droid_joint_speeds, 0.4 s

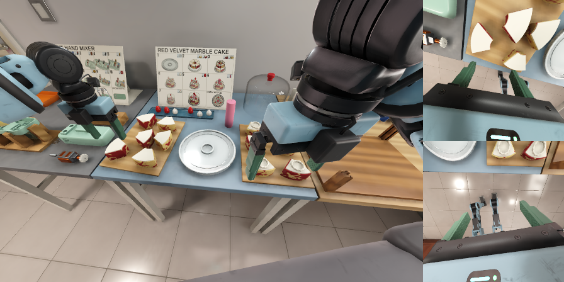R joints 122 37 -55 131 -64 115 -79, 329 -158 243, 0 0 -100, 0 -100 0, 110. L joints 126 42 -86 86 94 -97 33, 577 260 147, -1 -1 -100, -19 -98 1, 75. Torso joints 354. Base. Camera 211 -12 456, 68 -10 -72, -15 -99 0

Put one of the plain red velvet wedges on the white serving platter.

[0.00, 0.00, 0.00, 0.00, 0.00, 0.00, 0.00, 0.00, -0.18, -0.09, -0.04, -0.45, -0.16, 0.17, -0.53, 0.32, 0.000, 0.000, 0.000, 0.000]
